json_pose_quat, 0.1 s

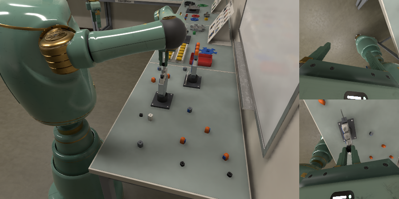R 477 -72 237, 1 -2 -100, 77 -64 2, 14. L 293 438 304, 0 0 -100, 0 -100 0, 110. Base. Camera 45 -850 711, 33 72 -61, 91 -42 0
{"right": {"position": [0.477, -0.072, 0.237], "rotation": [0.010, 0.906, 0.424, 0.003], "gripper": 0.014}, "left": {"position": [0.293, 0.438, 0.304], "rotation": [0.000, 1.000, 0.000, -0.001], "gripper": 0.110}, "base": [0.000, 0.000, 0.000]}

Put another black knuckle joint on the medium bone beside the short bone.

{"right": {"position": [0.477, -0.071, 0.230], "rotation": [0.009, 0.905, 0.424, 0.003], "gripper": 0.000}, "left": {"position": [0.292, 0.438, 0.304]}, "base": [0.000, 0.000, 0.001]}
